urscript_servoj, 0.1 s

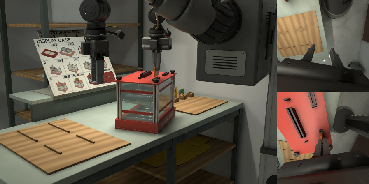R joints 120 9 -106 124 -64 18 106, 391 -60 264, 0 1 -100, -99 -16 0, 3. L joints 128 49 -119 133 -74 18 -136, 401 319 275, 0 0 -100, -80 59 0, 49. Torso joints 807. Base. Camera -217 1101 454, 50 -84 -22, -86 -51 0
servoj([2.0865, 0.1488, -1.8521, 2.1587, -1.1153, 0.3158, 1.8471]) # right
rq_move(248) # right
servoj([2.2347, 0.8540, -2.0721, 2.3261, -1.2955, 0.3165, -2.3704]) # left
rq_move(140) # left
set_torso([0.807])
set_base([0.000, 0.000, 0.0000])

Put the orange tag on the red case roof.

servoj([2.0783, 0.1504, -1.8582, 2.1584, -1.1153, 0.3060, 1.8429]) # right
rq_move(254) # right
set_base([0.000, 0.000, -0.0001])
